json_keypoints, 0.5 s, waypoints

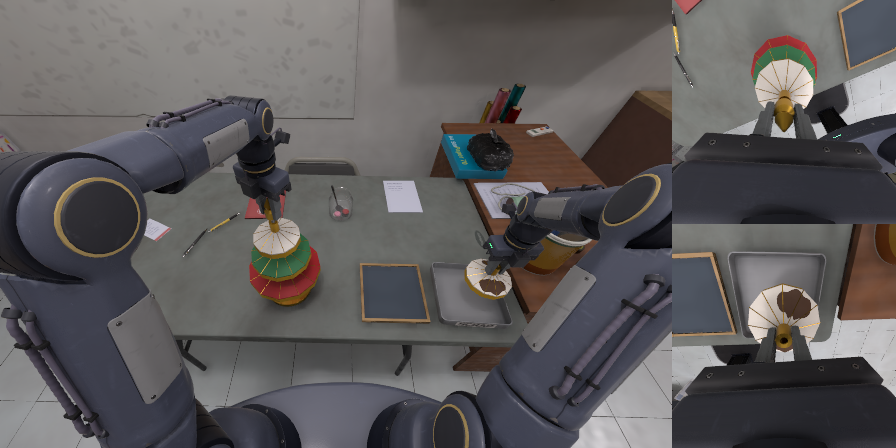R 433 -439 175, 0 0 -100, 0 -100 0, 21. L 495 136 350, -1 0 -100, -55 -84 0, 27. Base. Camera 52 -3 802, 66 -2 -75, -3 -100 0
{"right": {"points": [433.5, -439.0, 294.7, 433.0, -418.6, 174.7, 433.0, -459.4, 174.7]}, "left": {"points": [496.3, 135.9, 470.2, 482.4, 116.5, 350.2, 508.5, 156.1, 350.2]}, "base": [0.0, 0.0, 0.000]}

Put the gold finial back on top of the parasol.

{"right": {"points": [432.5, -439.1, 295.1, 432.4, -429.1, 175.1, 432.4, -449.1, 175.1]}, "left": {"points": [495.6, 137.0, 459.3, 482.9, 118.6, 339.5, 506.9, 154.6, 339.2]}, "base": [0.4, 0.4, 0.000]}
